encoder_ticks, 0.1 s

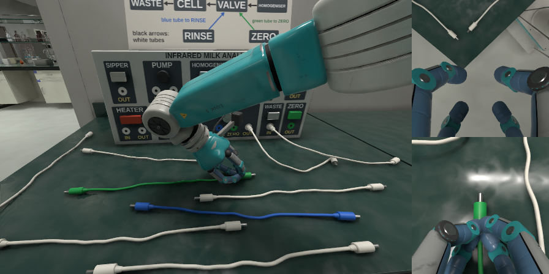R joints 82 0 -98 46 -107 104 107, 487 -108 19, 4 -70 -71, -73 46 -50, 0, tips 0 -4 122, 6 0 124, 0 9 122, -10 0 122. L joints 95 87 -60 125 -61 100 -26, 330 299 340, 0 0 -100, 0 -100 0, 40, tips 0 27 123, 27 0 123, 0 -27 123, -27 0 123. Torso joints 427. Base. Head -5 26. Camera 168 -7 270, 90 -7 -44, -8 -100 0
2980,2046,929,2571,829,3227,3263,0,0,-4,122,6,0,124,0,9,122,-10,0,122,3127,3034,1360,3469,1359,3189,1748,40,0,27,123,27,0,123,0,-27,123,-27,0,123,427,0,0,2048,1997,2342

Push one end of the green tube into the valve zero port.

2982,2047,930,2571,831,3228,3262,0,0,11,112,-18,0,106,0,-12,108,11,0,108,3127,3034,1360,3468,1359,3189,1748,41,0,27,123,27,0,123,0,-27,123,-27,0,123,427,0,0,2048,1995,2342
